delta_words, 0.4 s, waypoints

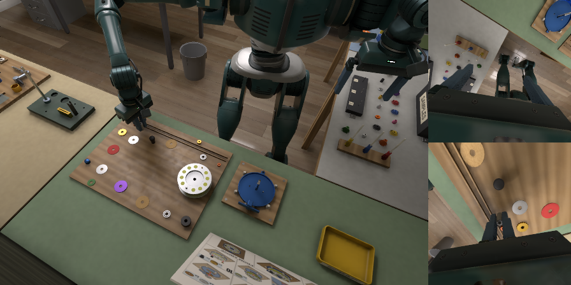R -241 640 528, 0 100 0, -59 0 -81, 12. L 390 405 456, 0 100 0, -98 0 19, 110. Base. Camera 681, 2 81 58, 100 -2 0

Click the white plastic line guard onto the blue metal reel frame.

R right 140 up 22 near 58 ccw 1 close 12 L right 0 B500500500
